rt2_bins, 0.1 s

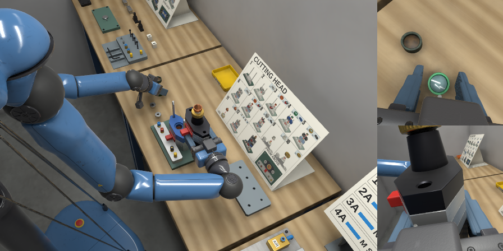R 460 -294 228, 38 92 -2, 92 -38 0, 60. L 642 71 25, 63 8 -77, 13 -99 0, 51. Base. Camera -49 -723 1105, 46 41 -79, 67 -74 0

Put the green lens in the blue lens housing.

0 128 128 128 128 128 128 118 128 128 128 128 128 128 225 128 128 128
